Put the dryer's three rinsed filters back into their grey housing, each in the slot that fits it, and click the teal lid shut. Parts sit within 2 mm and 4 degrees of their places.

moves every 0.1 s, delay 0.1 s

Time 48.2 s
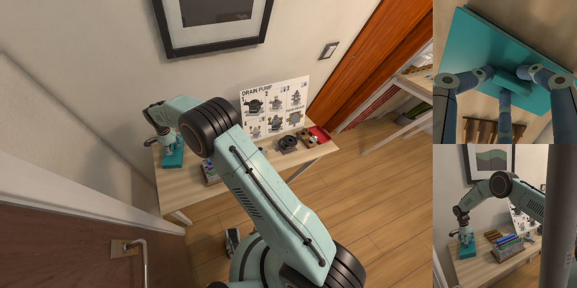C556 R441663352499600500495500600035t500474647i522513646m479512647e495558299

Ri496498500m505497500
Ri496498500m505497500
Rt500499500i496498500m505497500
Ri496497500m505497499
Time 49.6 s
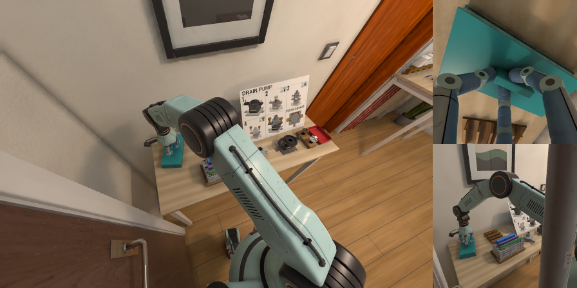C556 R441663352499600500495500600016t500478645i514507646m490505646e496559299

R500486500
R500477500500499500500
R499470500500497500500
R499468500500491500500
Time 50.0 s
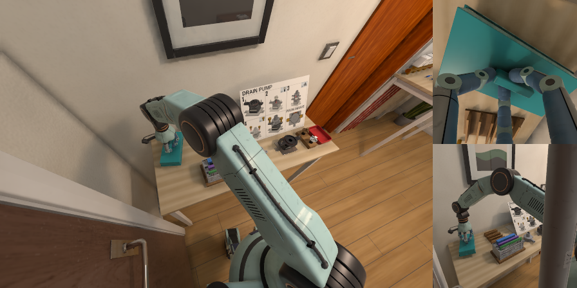C556 R441655352499600500493500600016t500478645i514507646m490505646e497555298

R500469500501485500500
R502469499501482500500
R504469499500482500500
R508471498500482500500
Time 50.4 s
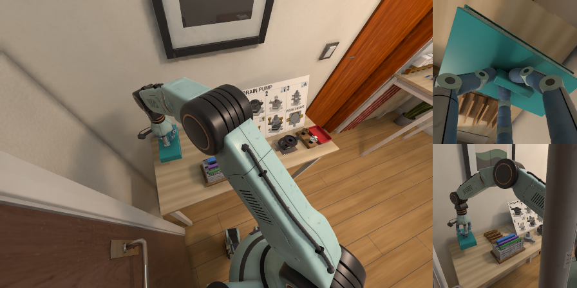C556 R441642352499600501471499596016t500478645i514507646m490505646e499549295

R513475497500482500500
R520481495500482500500
R526488493500482500500i477490485m523490484
R530494493500482499500
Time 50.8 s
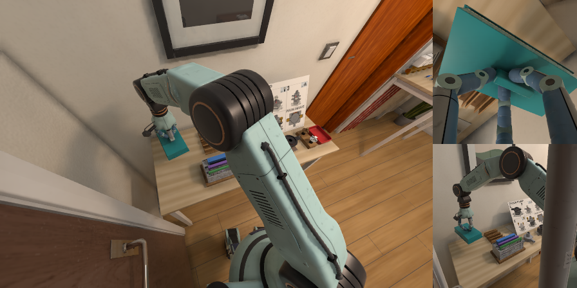C556 R448632350498600501446498584016t500478645i514507646m490505646e505540292

R530498494500483499500
R529500494500482500500
R529500494500482500500
R530500493500482500500
